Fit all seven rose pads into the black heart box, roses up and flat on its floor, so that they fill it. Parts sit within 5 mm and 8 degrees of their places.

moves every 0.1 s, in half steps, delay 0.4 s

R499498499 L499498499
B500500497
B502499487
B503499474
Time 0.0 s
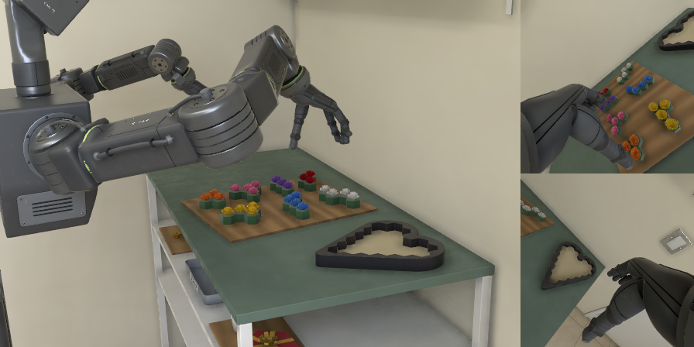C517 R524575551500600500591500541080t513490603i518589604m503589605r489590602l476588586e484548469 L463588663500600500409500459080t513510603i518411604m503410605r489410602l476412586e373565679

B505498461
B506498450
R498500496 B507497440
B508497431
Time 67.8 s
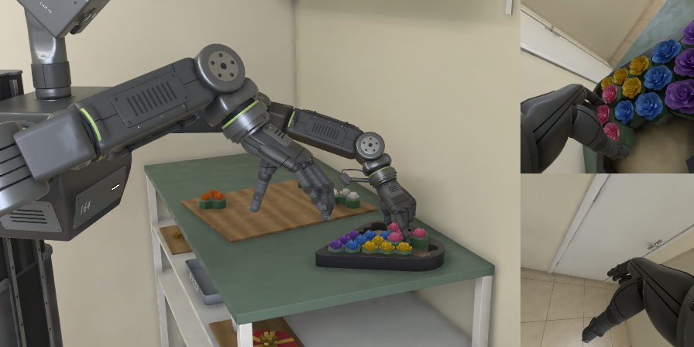C517 R507575459500600500597500476080t513490603i518589604m503589605r489590602l476588586e425548420 L573641597519598508466499594045t513501605i513422607m505462553r492466548l482466543e489575630

L499508499
L497506500
L497498500
hold
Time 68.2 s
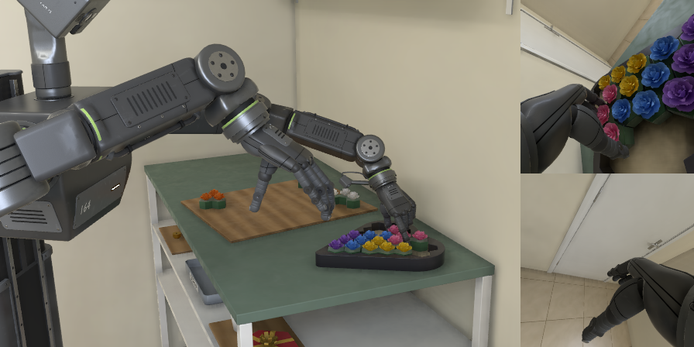C517 R507575459500600500597500476080t513490603i518589604m503589605r489590602l476588586e425548420 L573643597519598508466499594045t513500605i513422607m505462553r492465547l482465543e489577629

hold
hold
Lt500483500r500499500
hold
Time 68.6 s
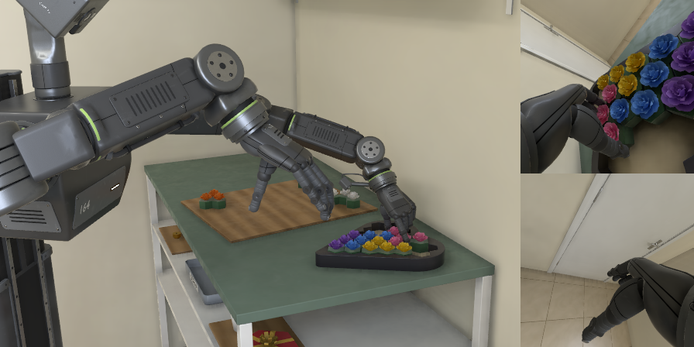C517 R507575459500600500597500476080t513490603i518589604m503589605r489590602l476588586e425548420 L573643597519598508466499594045t513500605i512422607m505462553r492465547l482465542e490577629

Lt500488501i500509501
L497498500t500497501i500503501r500501500
Lt500501500i500499500r500501500
Lt500501500
Lt500501500i500499500
Lt500501500
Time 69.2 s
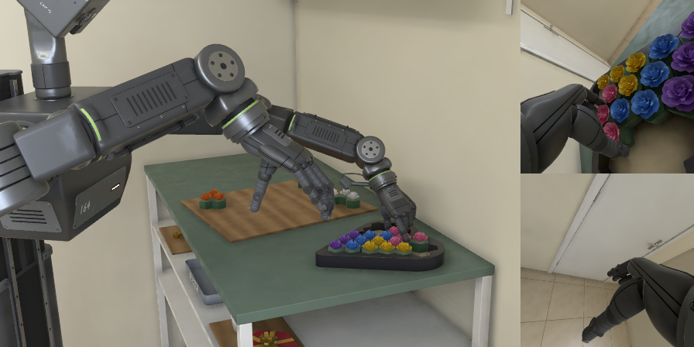C517 R507575459500600500597500476080t513490603i518589604m503589605r489590602l476588586e425548420 L573643597519598508466499594046t513500605i512422607m505462553r492464547l482465542e490577629

Lt501501500i500498499
hold
hold
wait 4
Li500498499
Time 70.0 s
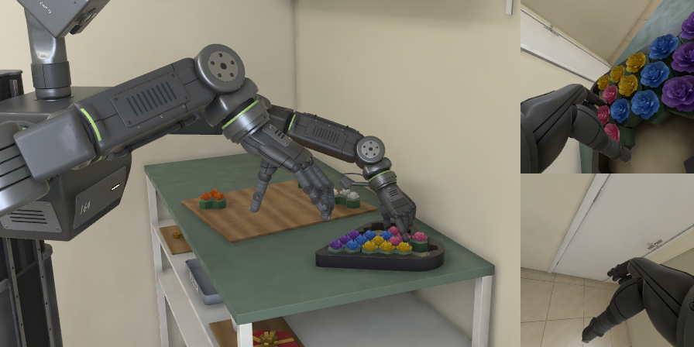C517 R507575459500600500597500476080t513490603i518589604m503589605r489590602l476588586e425548420 L573643597519598508466499594051t514505605i513418606m505462553r492465547l482465542e489577629

hold
Li500497499
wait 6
Li500497499
hold
hold
hold
Li500497498
Li500496498
Li500496498
Li500496498
Li500496498
Li500496498
Li500495498
Li500499499
Li500501500
hold
hold
hold
hold
Lt500499500
hold
Li500498499
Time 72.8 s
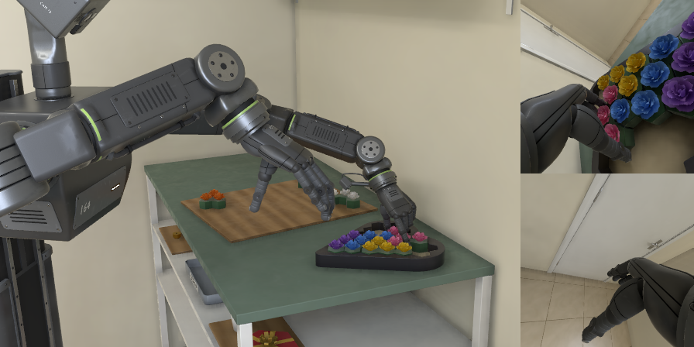C517 R507575459500600500597500476080t513490603i518589604m503589605r489590602l476588586e425548420 L573643597519598508466499594051t514505605i513419606m505462553r492465547l482465542e489577629

hold
hold
Lt499499500i499497499
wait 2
Lt500499500i500498499
Lt500500501
hold
Li500498499
Li500498499
hold
Li500497498
Li500497498
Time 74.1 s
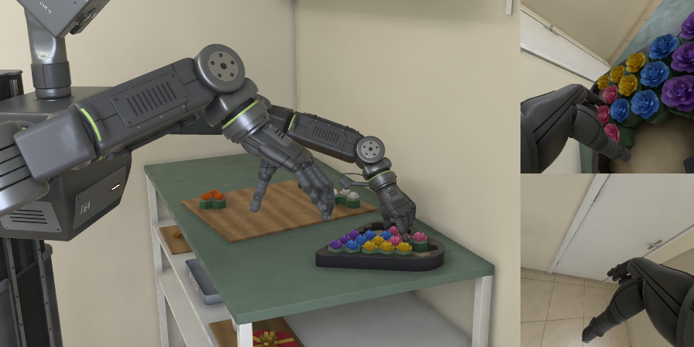C517 R507575459500600500597500476080t513490603i518589604m503589605r489590602l476588586e425548420 L573643597519598508466499594052t513505605i512418606m505462553r492465547l482465542e489577629

Lt501499500i500496498
L497496500t501500500i500496498
L497486500i500495498
L497472500
L496452502i500496498
L494438510t499502499i500498499m500501503r500500501l500500501
L488430532501498499500t499503499i500497499m500501506r500501505l500502504
L485434556501498496500t499504499i500496499m500502506r500501504l500501503
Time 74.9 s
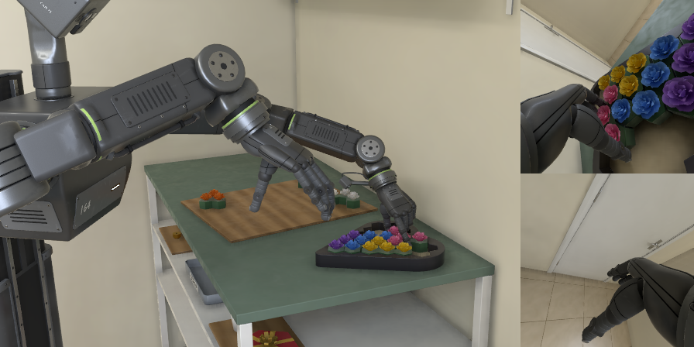C517 R507575459500600500597500476080t513490603i518589604m503589605r489590602l476588586e425548420 L573642597519598508466499594052t514505605i513417606m505462553r492465547l482465542e489577629

L478448579502496494500m500500505l501502505
L476464591502496494500i500496499m500500504r500500502e463482550
L473480597502496494500m500499503l501501503
L474492599502496494500r500500502
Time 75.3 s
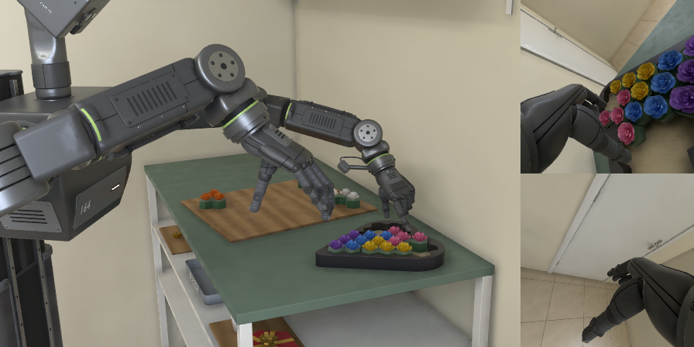C517 R507575459500600500597500476080t513490603i518589604m503589605r489590602l476588586e425548420 L572631602520598509466499594054t513507604i513417606m505464558r492466551l481466545e486571635

L475496601502496494500m500500501r500500502l500500501
L474498602502494494500m500500501l500500501
L472498601502494491500r500500502
L471498600502494491500
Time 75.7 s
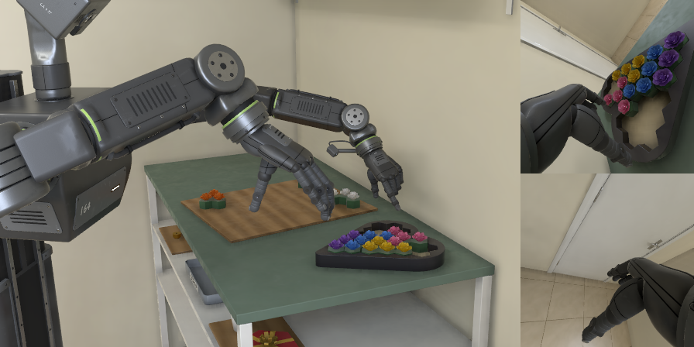C517 R507575460500600500597500476080t513490603i518589604m503589605r489590602l476588586e425548420 L568626618524597510463499593058t513509604i513413604m505463561r492466553l482467549e479569644

L471498600504496493500e469498526
L472498601502496494500
L472500601504496493500
L474502599504494493500
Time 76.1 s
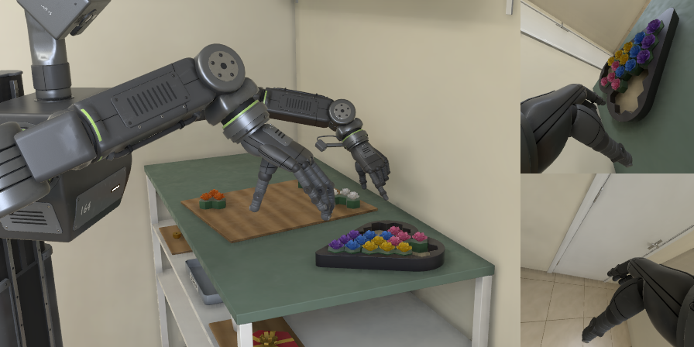C517 R507575460500600500597500476080t513490603i518589604m503589605r489590602l476588586e425548420 L564626633527596512461500592058t513509604i513413604m505464562r492466555l482467550e474569649

L474510599504494493500
L473520594502494494500
L477528584502496494500
L480528571504496496500
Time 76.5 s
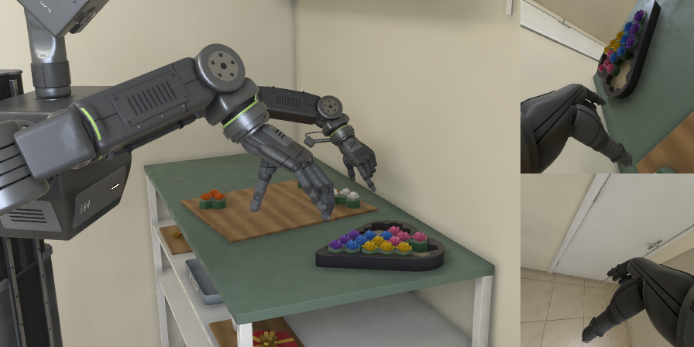C517 R507575460500600500597500476080t513490603i518589604m503589605r489590602l476588586e425548420 L560626650531594514459500591058t513509604i513413604m505463562r492466555l482467550e468569654

L485522553
L488516538503498497500
L493508520
hold
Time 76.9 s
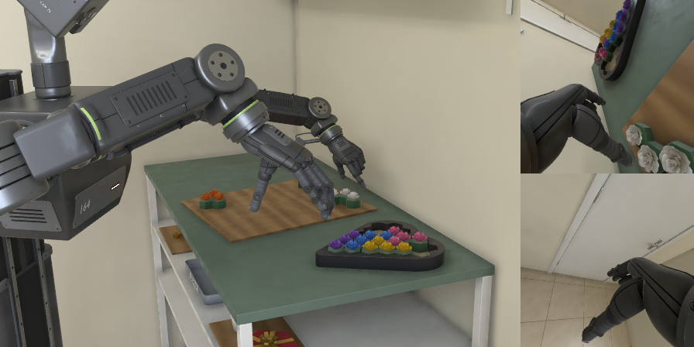C517 R507575460500600500597500476080t513490603i518589604m503589605r489590602l476588586e425548420 L556630666534593516456500590058t513509604i513413604m505463562r492466555l482467550e466572655

hold
hold
hold
L497500500
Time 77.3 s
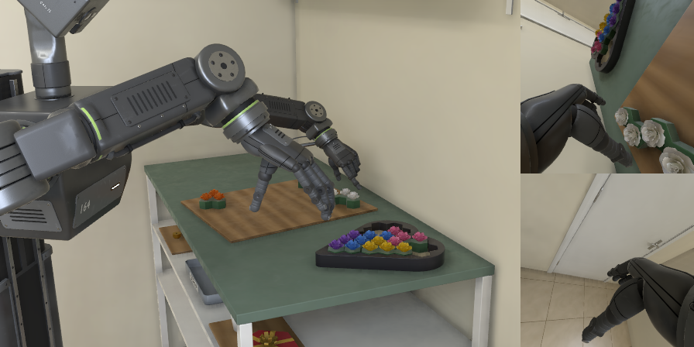C517 R507575460500600500597500476080t513490603i518589604m503589605r489590602l476588586e425548420 L554633673535592517455500589058t513509604i513413604m505463562r492466555l482467550e467574654

L497506500
L499510499
L499512499
L499510499
L499510499
L499512499
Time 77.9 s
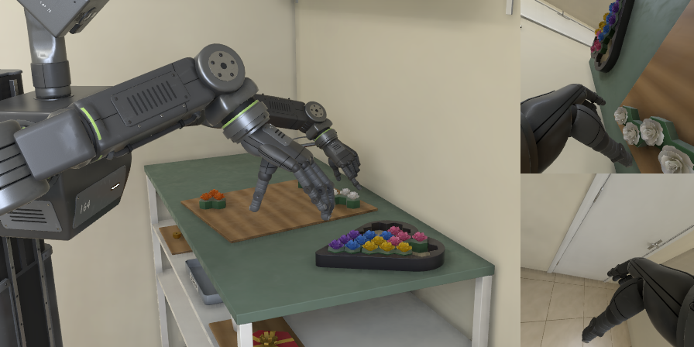C517 R507575460500600500597500476080t513490603i518589604m503589605r489590602l476588586e425548420 L554634673535592518455500589058t513509604i513413604m505463562r492466555l482467550e468575653

L499512499
L497512500
L497512500
L496512499
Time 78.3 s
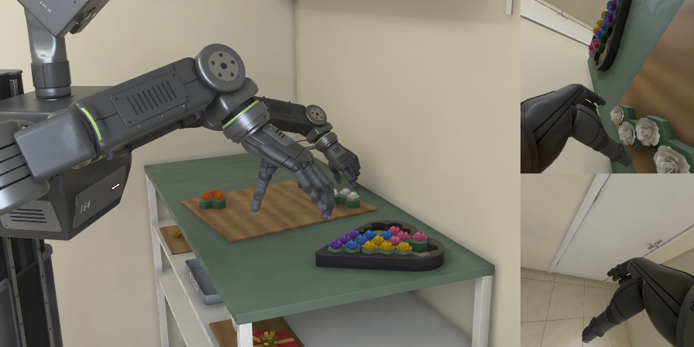C517 R507575460500600500597500476080t513490603i518589604m503589605r489590602l476588586e425548420 L554636673535592518455500589058t513509604i513413604m505463562r492466555l482467550e469576652

L497512497
L497512497
L499512499
L497512500
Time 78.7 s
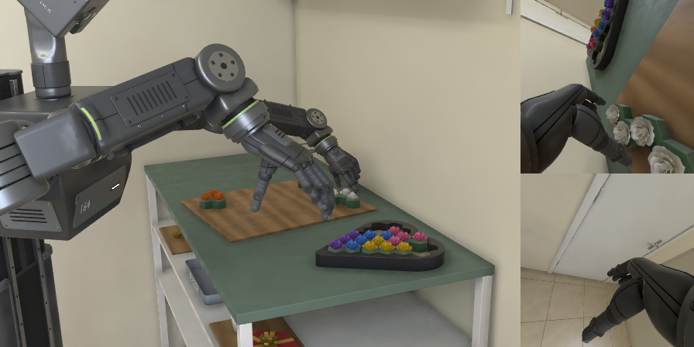C517 R507575460500600500597500476080t513490603i518589604m503589605r489590602l476588586e425548420 L554639673535592518455500589058t513509604i513413604m505463562r492466555l482467550e470578651

L499512499e505518491
L497512497
L497510497
L497504500
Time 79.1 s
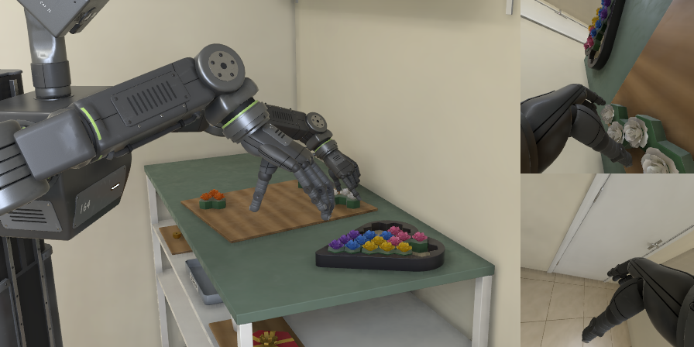C517 R507575460500600500597500476080t513490603i518589604m503589605r489590602l476588586e425548420 L554641673535592518455500589058t513509604i513413604m505463562r492466555l482467550e471579650

hold
hold
L497498497
hold
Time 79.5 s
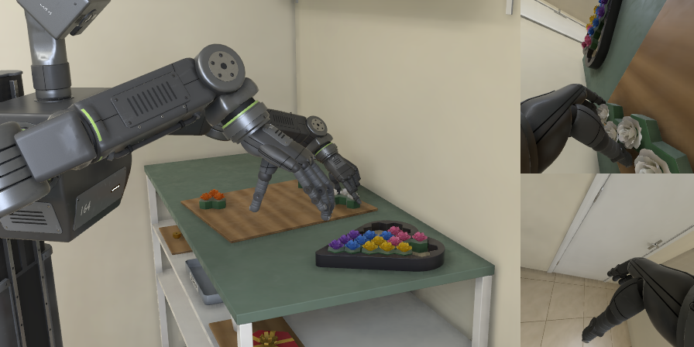C517 R507575460500600500597500476080t513490603i518589604m503589605r489590602l476588586e425548420 L554644673535592518455500589058t513509604i513413604m505463562r492466555l482467550e471582649

hold
hold
hold
Lt500494501i500504501
Lt500493501i500505501
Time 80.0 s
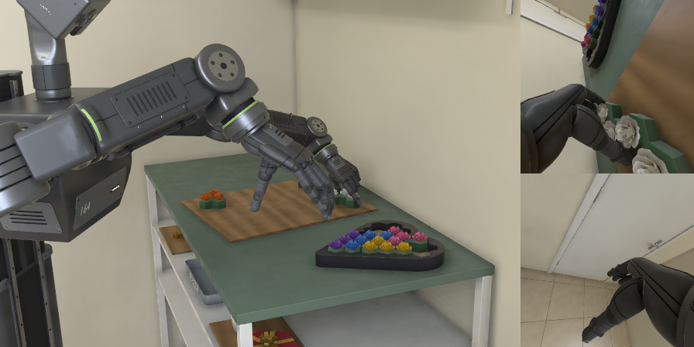C517 R507575460500600500597500476080t513490603i518589604m503589605r489590602l476588586e426548420 L554644673535592518455500589058t513509604i513413604m505463562r492466555l482467550e472582649

Li500505501
Lt500496500i500502500
Lt499497500i500499500
Lt500497500
Lt500496500
Lt500499500i500503501
Lt500490501i500512502m500500498r500500499l500499499
Lt500482500i500521502m500500497r500500497l500500498
Lt501477499i501523501l501500498
Lt501477499i501519501m500500497l501500498
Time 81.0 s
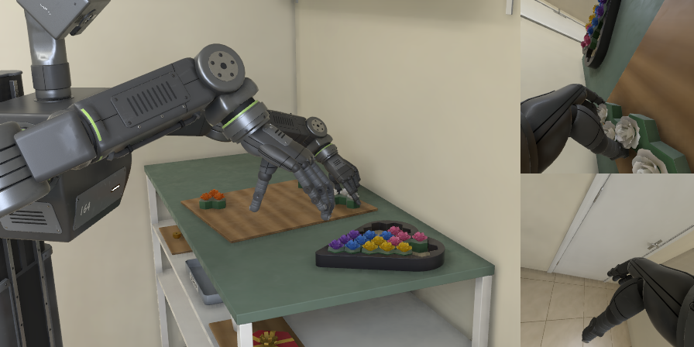C517 R507575460500600500597500476080t513490603i518589604m503589605r489590602l476588586e426548420 L554644673535592518455500589048t513500605i513416605m505463562r492466555l482467550e472582649

Lt501476499m500500497r500500498l501500498
Lt501477499r500500498l500500498
Lm500500497r500500498l500500498
hold
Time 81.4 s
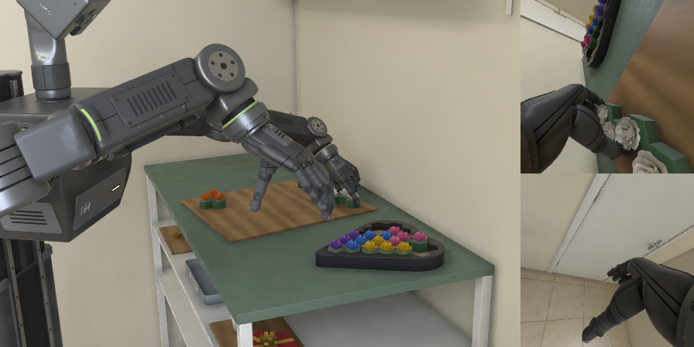C517 R507575460500600500597500476080t513490603i518589604m503589605r489590602l476588586e426548420 L554644673535592518455500589044t513499605i513421606m505463560r492466553l482467548e472582649

Lm500500497r500500498l500500498
hold
hold
L497498497m500499498r499499498l500499499
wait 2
L497486497
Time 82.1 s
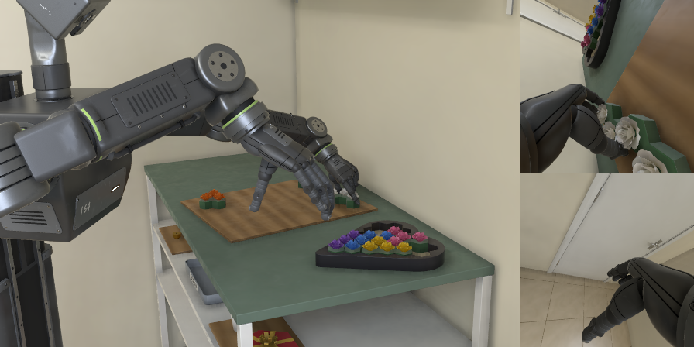C517 R507575460500600500597500476080t513490603i518589604m503589605r489590602l476588586e426548420 L554644673535592518455500589044t513499605i513421606m505463554r492466549l482467544e472582649

L497474497
L496456499
L497442495500498500500
L500428484500492500500
L505422467500486500500
L512430444500478500500
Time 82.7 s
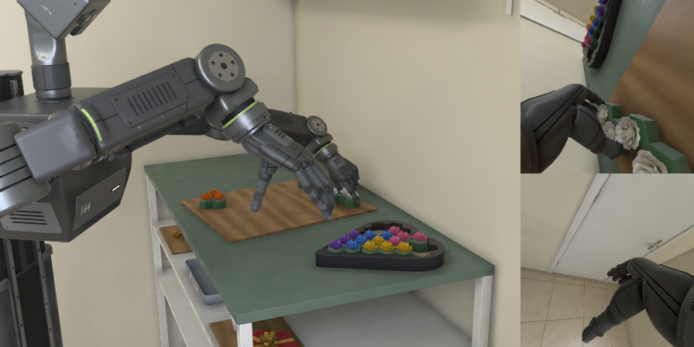C517 R507575460500600500597500476080t513490603i518589604m503589605r489590602l476588586e426548420 L554642673535592518455500589044t513499605i513421606m505462553r491465548l482466543e470580651

L517444427500472500500
L522464412499466499500
L523480408500464497500
L524490404500462497500
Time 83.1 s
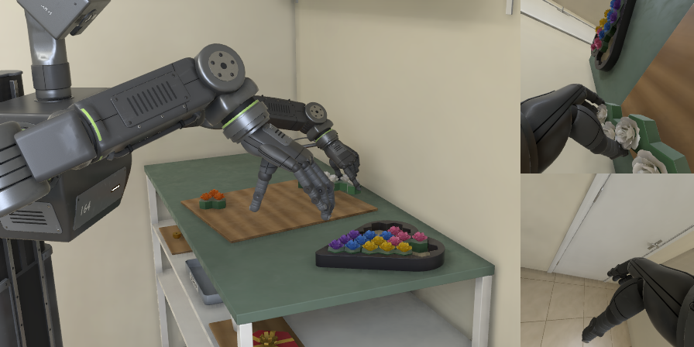C517 R507575460500600500597500476080t513490603i518589604m503589605r489590602l476588586e425548420 L555632671534592519452499588044t513499605i513421606m505462553r491465548l482466543e465575655

L525494402500462497500
L526496401499462499500
L525498402499462499500
L527498403499462499500
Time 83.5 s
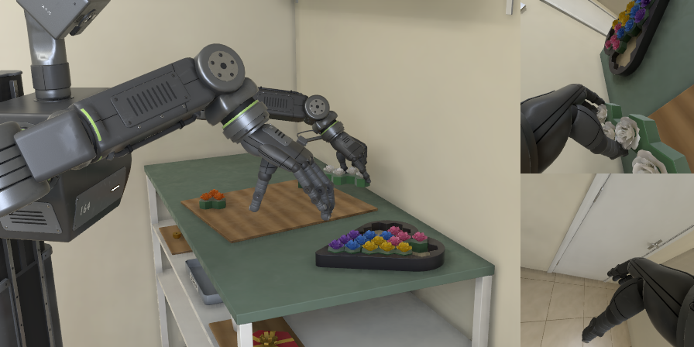C517 R507575460500600500597500476080t513490603i518589604m503589605r489590602l476588586e426548420 L558625658529592526436499577044t513498605i513421606m505462553r491465548l482466543e460571659

L525496405500462497500
L527496406501460499500
L527496406501460499500
L527500406501460499500
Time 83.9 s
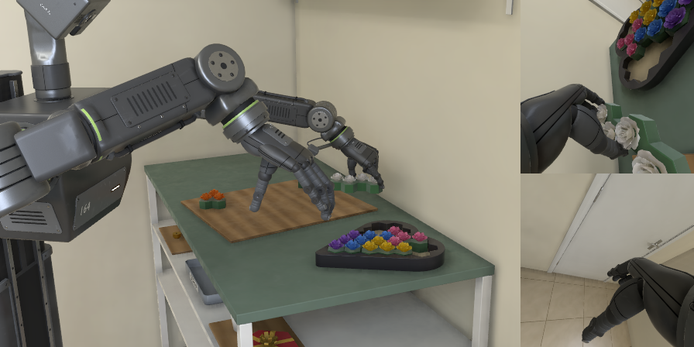C517 R507575460500600500597500476080t513490603i518589604m503589605r489590602l476588586e426548420 L563625642523592532421499561044t513498605i513421606m505462553r491465548l482466543e464570657

L525506408501462499500
L522516421500468500500
L517526435500474500500
L510530458500484500500
